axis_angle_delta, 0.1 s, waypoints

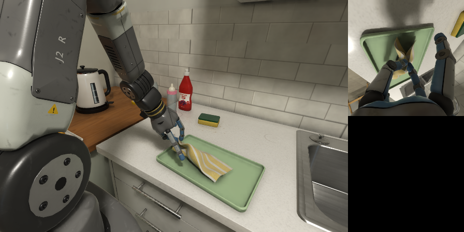R 397 22 75, 45 -29 -85, 51 -70 50, 0, tips 0 -4 123, 75 0 122, 0 7 125, -83 0 119. Camera -10 -222 384, 76 49 -43, 55 -84 2

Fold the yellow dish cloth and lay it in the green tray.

position: 0.8 -1.5 7.2; rotation: 0.76 0.20 -0.62 29.2; gripper: 0.0; thumb: 0.0 1.8 -1.3; index: 0.0 0.0 0.0; middle: 0.0 -2.8 -2.1; ring: -0.2 0.0 -0.2
